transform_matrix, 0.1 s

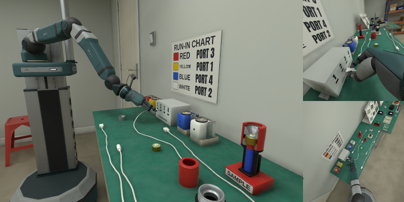R 550 591 860, -3 78 -63, 100 2 -3, 4, tips 15 33 124, 16 58 125, 7 45 63. Base. Camera 1272 362 1060, -94 29 -21, 29 96 -1
matrix: 0.012 0.999 -0.031 0.550 0.631 0.016 0.776 0.591 0.776 -0.029 -0.630 0.860; gripper: 0.004; thumb: 0.015 0.033 0.124; index: 0.016 0.058 0.125; middle: 0.007 0.045 0.063
base: 0.000 0.000 0.000

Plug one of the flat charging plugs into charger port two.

matrix: 0.022 1.000 -0.020 0.551 0.630 0.002 0.776 0.575 0.776 -0.029 -0.630 0.861; gripper: 0.000; thumb: 0.018 0.053 0.117; index: 0.019 0.037 0.117; middle: 0.007 0.045 0.062
